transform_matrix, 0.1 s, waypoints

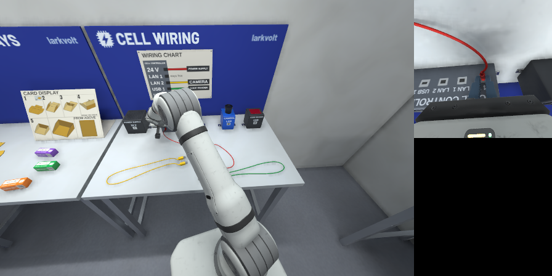R 790 169 66, 60 -14 -79, 22 98 -1, 11. Base. Head -16 43. Camera 1 127 654, 71 -21 -68, -28 -96 0
matrix: -0.770 0.216 0.601 0.790 0.166 0.976 -0.138 0.169 -0.616 -0.006 -0.787 0.066; gripper: 0.011
base: 0.000 0.000 0.000
head: -0.287 0.746

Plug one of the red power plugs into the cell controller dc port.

matrix: -0.757 0.215 0.617 0.802 0.165 0.977 -0.138 0.166 -0.632 -0.003 -0.775 0.067; gripper: 0.000
base: 0.001 0.000 0.000
head: -0.270 0.746
